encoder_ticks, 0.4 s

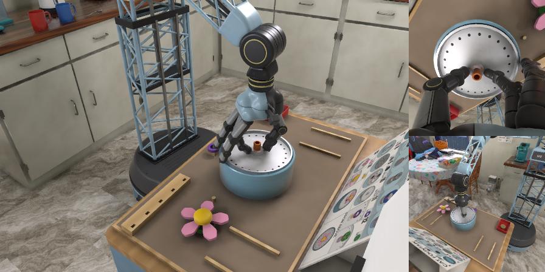R joints 55 84 50 75 109 -54 -42, 758 -349 118, 0 0 -100, -58 -81 0, 30, tips 0 -28 176, 30 100 174, 0 25 178, -30 104 173. Torso joints 783. Camera 1179 -950 666, -59 57 -58, 71 70 -4
2672,2998,2623,2907,3293,1431,1566,30,0,-28,176,30,100,174,0,25,178,-30,104,173,783

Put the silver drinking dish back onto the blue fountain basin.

2671,3000,2622,2906,3292,1432,1567,15,0,-23,175,30,100,174,0,19,176,-30,104,173,783
